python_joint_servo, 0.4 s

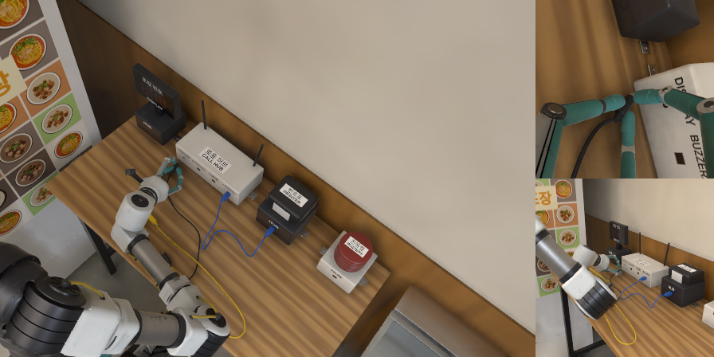R joints 30 37 -75 114 -16 -61 133, 594 -31 15, 81 21 -55, 49 -76 43, 14, tips 0 -7 203, 16 8 199, -11 11 204. Torso joints 367. Base. Camera -18 -569 1335, 48 18 -86, 49 -86 10
arm.servo_j([0.532, 0.648, -1.310, 1.988, -0.288, -1.068, 2.328])
arm.gripper.move(0.014)
arm.move_thumb(0.000, -0.007, 0.203)
arm.move_index(0.016, 0.008, 0.199)
arm.move_middle(-0.011, 0.011, 0.204)
torso.move(0.367)
base.move(0.000, 0.000, 0.000)

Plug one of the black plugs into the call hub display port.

arm.servo_j([0.571, 0.658, -1.306, 2.056, -0.231, -1.130, 2.297])
arm.gripper.move(0.000)
arm.move_thumb(0.000, -0.003, 0.202)
arm.move_index(0.016, 0.008, 0.200)
arm.move_middle(-0.008, 0.005, 0.203)
